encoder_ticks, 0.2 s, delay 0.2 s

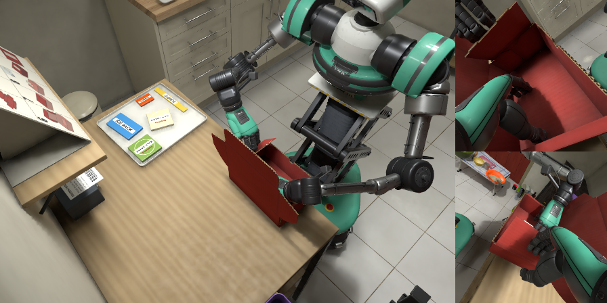R joints 50 26 -27 104 71 -101 -33, 468 -87 948, -3 -7 -100, 13 99 -7, 36, tips 15 21 125, 21 72 125, 4 72 125, -13 73 121, -27 75 109. L joints 48 28 -37 88 76 -85 -57, 505 83 836, 2 -1 -100, 3 100 -1, 84, tips 15 3 124, 21 -95 126, 4 -96 125, -12 -96 121, -28 -97 106. Torso joints 233. Base. Camera 965 363 1785, -41 -44 -80, -71 70 -3
2616,2338,1738,3233,2853,896,1668,36,15,21,125,21,72,125,4,72,125,-13,73,121,-27,75,109,2589,2365,1632,3046,2911,1083,1398,84,15,3,124,21,-95,126,4,-96,125,-12,-96,121,-28,-97,106,233,0,0,2048

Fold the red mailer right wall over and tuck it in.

2627,2329,1718,3220,2840,894,1668,39,15,20,125,21,73,125,4,76,126,-13,73,121,-27,76,109,2584,2364,1630,3032,2910,1087,1386,81,15,1,124,21,-94,126,4,-95,126,-12,-96,121,-28,-97,106,233,0,0,2048
